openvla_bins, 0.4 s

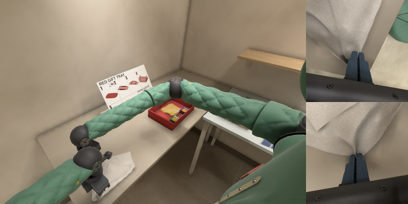R -300 310 735, -3 82 58, -45 50 -74, 2. L -218 362 607, -3 82 57, 78 38 -49, 2. Base. Camera 701, 3 -82 -58

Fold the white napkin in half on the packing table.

127 112 119 128 129 130 4 130 114 120 128 126 126 7 128 128 128
